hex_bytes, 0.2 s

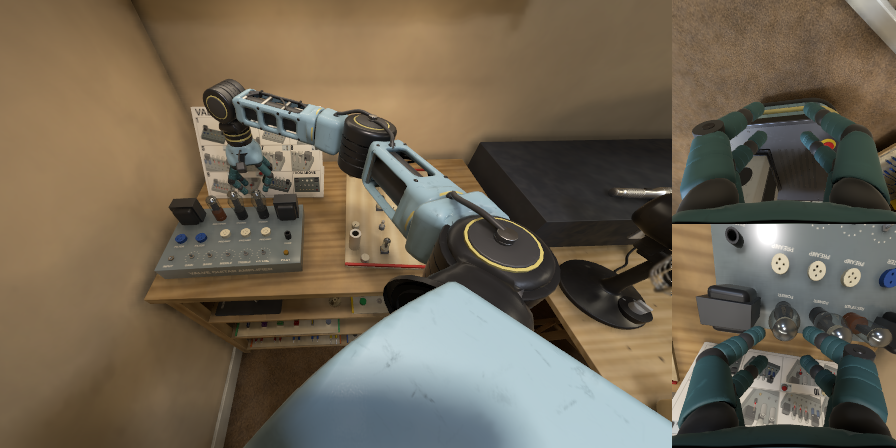R -228 414 489, -2 100 0, -97 -2 -23, 38, tips 19 -27 131, 19 27 131, -19 26 131, -19 -27 131. L -214 981 -310, 7 99 -7, -60 10 79, 40, tips 19 28 131, 19 -28 131, -19 -28 131, -19 27 131. Base. Head -47 50. Camera 1398, 0 77 64, 100 0 0

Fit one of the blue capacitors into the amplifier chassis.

8247757378007EE80AA9B800800800800800800800800800800800800800800800800800800A42800800800800800800800800800800800800800800800800800
